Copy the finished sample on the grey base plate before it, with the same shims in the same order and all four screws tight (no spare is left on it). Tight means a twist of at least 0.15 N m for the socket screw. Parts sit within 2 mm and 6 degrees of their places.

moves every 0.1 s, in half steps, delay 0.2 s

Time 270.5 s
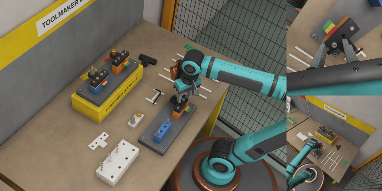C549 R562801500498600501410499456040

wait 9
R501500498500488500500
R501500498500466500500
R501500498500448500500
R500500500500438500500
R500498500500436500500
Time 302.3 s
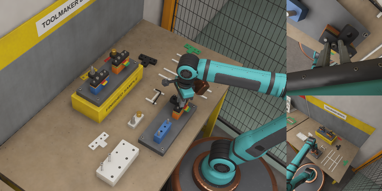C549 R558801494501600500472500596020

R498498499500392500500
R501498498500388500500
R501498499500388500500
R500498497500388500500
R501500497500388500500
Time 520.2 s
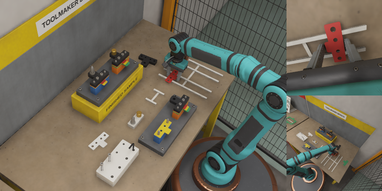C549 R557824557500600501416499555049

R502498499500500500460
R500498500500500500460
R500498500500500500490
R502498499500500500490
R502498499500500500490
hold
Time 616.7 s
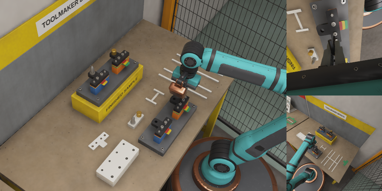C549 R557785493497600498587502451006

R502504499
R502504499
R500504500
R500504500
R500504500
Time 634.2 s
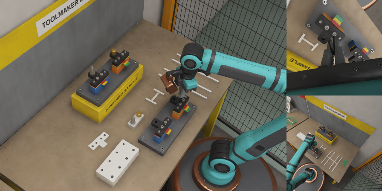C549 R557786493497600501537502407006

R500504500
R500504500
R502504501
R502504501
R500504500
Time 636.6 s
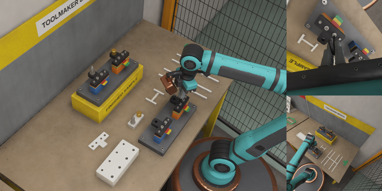C549 R557787493497600501537502407006

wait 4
R500502500
hold
R500504500
R500504500500504500500
R500504500500512500500
R500504500500520500500
R500504500500522500500
R500502500500522500500
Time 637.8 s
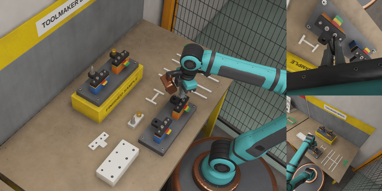C549 R557787494497600501533502406006

R500502500500522500500
R500504500500524500500
R500504500500524500500
R502504500500524500500
R502502502500522500500
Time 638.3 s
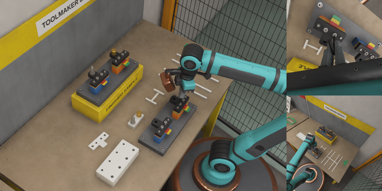C549 R557787494497600501516502401006

R500502502500522500500
R500504500500522500500
R500502498502518500500
R500502498502512500500
hold
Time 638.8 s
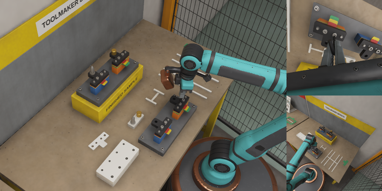C549 R557787494497600501499501400006

R500500500
hold
R502498500
hold
R502498498
hold
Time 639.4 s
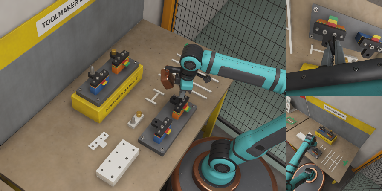C549 R557787494497600502496502400006

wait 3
R502500500
R502502500
hold
R500504500
R502504500500496500500
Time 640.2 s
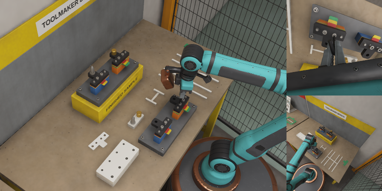C549 R557787494497600502496502400006

R500504500500488500500
R500502500500482500500
R500502500500478498500
R500504500500476498500
R500504498500476500500
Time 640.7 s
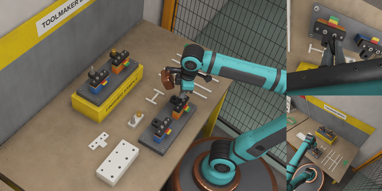C549 R557787494496600502503502400006

R500502498500478500500
R500502498500478500500
R500504500498476500500
R500504500498476500500
R500502500498476500500
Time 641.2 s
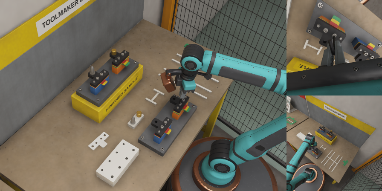C549 R557787494496600502520502402006

R498502499501478498500
R500502500500482500500
hold
hold
R501500498500498500500
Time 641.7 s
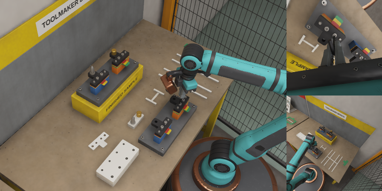C549 R557787494496600500536502407006

R501498498
hold
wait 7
R499502497
hold
R501504498
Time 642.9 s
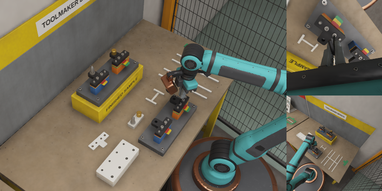C549 R557787494496600500537502407006

R501504498500504500500
R501504498500512500500
R500504500500518500500
R500502500500522500500
R500502500500522500500
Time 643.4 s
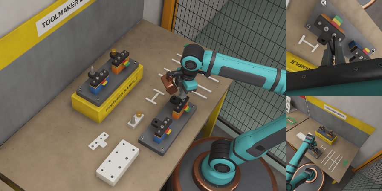C549 R557787493496600501533502406006

R500504500500522500500
R500504500500522500500
R500504500500524500500
R500502500500524500500
R500502500500524500500
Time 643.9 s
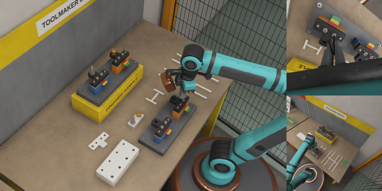C549 R557787493496600501517502401006

R500504500500522500500
R500504500500522500500
R500502500500518500500
hold
R500500500
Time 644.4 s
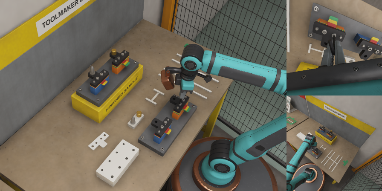C549 R557787493496600501499501400006

hold
R500498500
hold
R498498500
hold
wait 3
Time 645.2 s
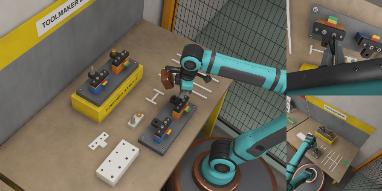C549 R557787494497600502496501400006

hold
R500500500
R500502498
R500504498
hold
R500504498500496500500
R500504500500490500500
R500502500500482500500
R500502500500478500500
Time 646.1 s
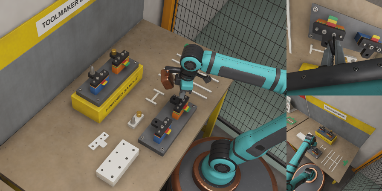C549 R557787493497600502497502400006

R500504500500478500500
R500504500500478500500
R500502500500478498500
R500502500500476498500
R500504500500476500500
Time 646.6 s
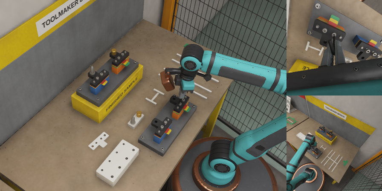C549 R557787493496600501512502401006

R500504500500478500500
R500504500500478500500
R500502500500478500500
R500502500500480500500
hold
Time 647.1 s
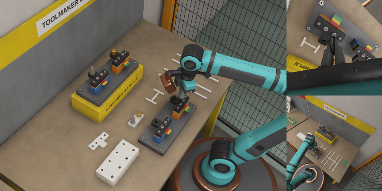C549 R557787493496600501529502404006

R501500498
hold
R501498498
R500498500
hold
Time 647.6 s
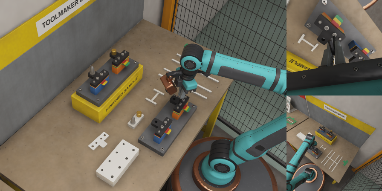C549 R557787493496600501537502407006

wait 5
R500500500
R498502499
hold
R498504499
R500504500500504500500
R500504500500512500500
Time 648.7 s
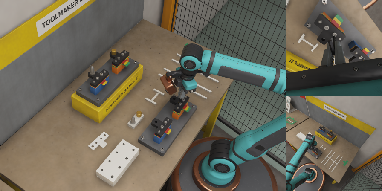C549 R556787493497600501537502407006

R500502500500518500500
R500502500500522500500
R500504500500522500500
R500504500500522500500
R500504500500522500500
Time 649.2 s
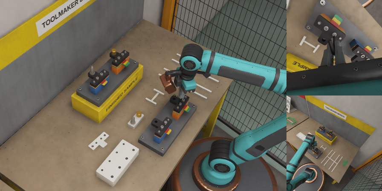C549 R556787494497600501528502404006

R500504500500524500500
R500502500500524500500
R500502500500524500500
R500504500500522500500
R500504500500522500500
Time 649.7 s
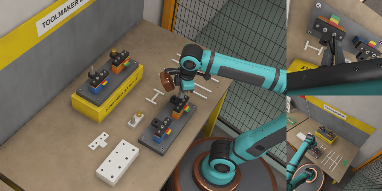C549 R556787494497600501511502401006

R500502500500518500500
R500502500500512500500
hold
R500500500
hold
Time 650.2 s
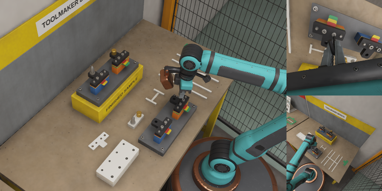C549 R556787494497600501497501400006

R502498500
R502498502
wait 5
R500500500
R500502500
R500504500
hold
R500504500500496500500
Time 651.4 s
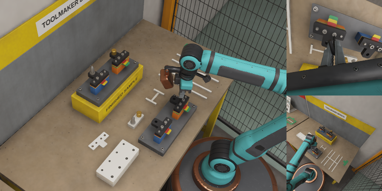C549 R557787494497600501496501400006

R500504500500488500500
R500502500500482500500
R500502500500478500500
R500504500500478500500
R500504500500478500500
R500504500500478500500
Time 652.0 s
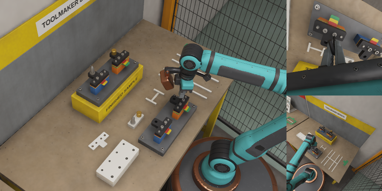C549 R557787494497600501507501400006

R500502500500476500500
R500502498500476500500
R500504498500476500500
R500504498500478500500
R500504500500478500500
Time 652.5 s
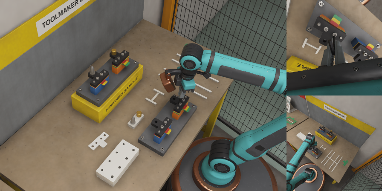C549 R557787494497600501524501403006

R500502500500482500500
hold
R500500500
R500500500500498500500
R500498500
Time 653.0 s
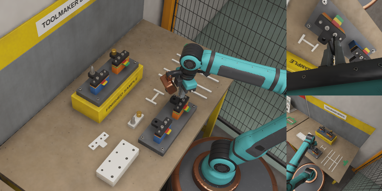C549 R557787494496600500536502407006

R502498501
hold
hold
R502498501
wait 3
R503500499
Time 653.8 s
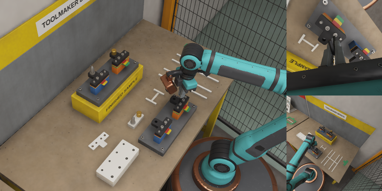C549 R557787494497600500537502407006

R503502499
hold
R500504500
R500504500500504500500
R500504500500512500500
R500502500500518500500
R502502501500522500500
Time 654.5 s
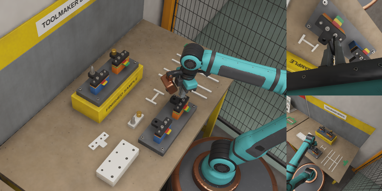C549 R557787494496600500536502407006

R502504501500522500500
R502504501500524500500
R500502500501524498500
R500502500500524498500
R500504500500522500500
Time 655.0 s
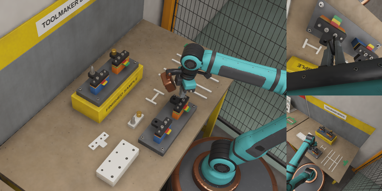C549 R557787494496600501520502402006

R500504500500522500500
R500502500500522500500
R500502500500524500500
R500502500500520500500
hold
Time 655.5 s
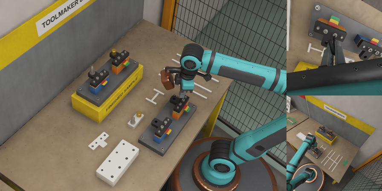C549 R557787494497600501503501400006

R500500500
hold
R500498500
R502498500
hold
R502498498
R502498498
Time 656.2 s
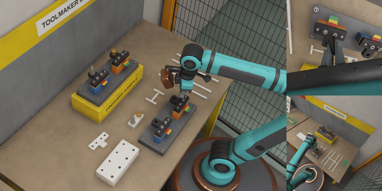C549 R557787494497600501496501400006

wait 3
R500500500
R500502500
R500504500
hold
R500504500500496500500
R500504500500488500500
R500504500500482500500
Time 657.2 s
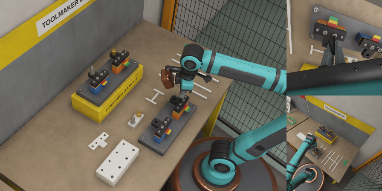C549 R557787494497600501496501400006

R500502500500478500500
R500502498500478500500
R500504498500476500500
R500504498500476500500
R500502500500476500500
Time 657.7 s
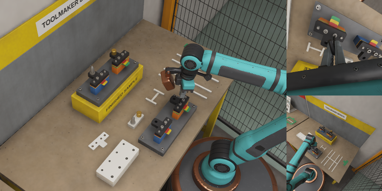C549 R557787494497600501510502400006

R500502500500478500500
R500504500500478500500
R500504500500478500500
R501502498500478500500
R501502498500482500500
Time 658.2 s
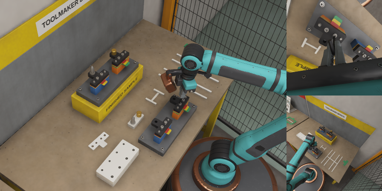C549 R557787494496600501527502404006

R501502498500488500500
R500500500
hold
R500498500
R501498498
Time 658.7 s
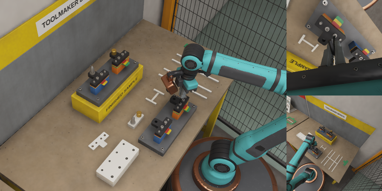C549 R557787494496600501537502407006

R501498496
hold
R501498496
hold
hold
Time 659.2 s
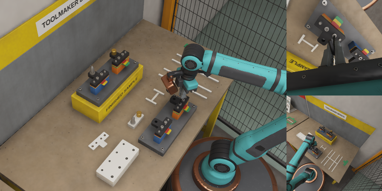C549 R557787494496600500537502407006

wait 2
R500502500
hold
R500504500
R500504500500504500500
R500504500500512500500
R500504500500518500500
R500504500500522500500
R499502502500522500500
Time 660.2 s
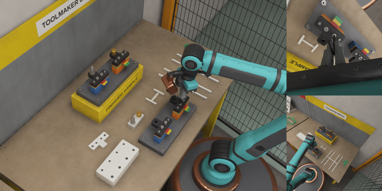C549 R557787493496600500534502406006

R499502502500524500500
R499504502500524500500
R502504500500524500500
R502504498502522500500
R500502498502522498500
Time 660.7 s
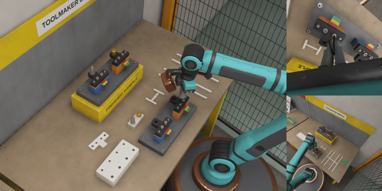C549 R557787494496600501518501402006

R500502500500522498500
R500504500500522498500
R500504500500520500500
R500502500
hold
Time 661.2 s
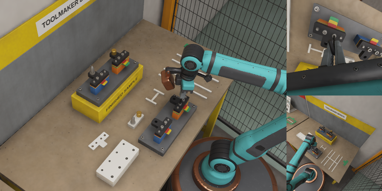C549 R558787493497600501501501400006

R500500500
hold
R500498500
hold
hold
R500498498
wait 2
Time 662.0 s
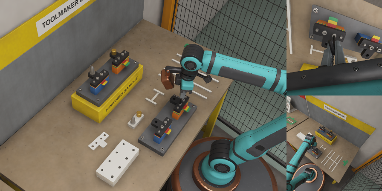C549 R557787493497600502496502400006

hold
R500500500
R500502500
hold
R500504500
R500498500
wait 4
R502496498
R502494498
R502494500500504500500
R500496500500508498500
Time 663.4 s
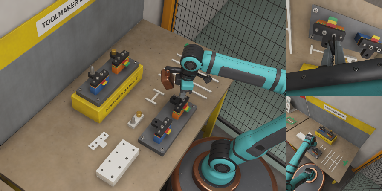C549 R557787493497600502496502400006

R500498502498512498500
R502498500498516498500
R502498500498522496500
R502498500498526496500
R500500502497528494500
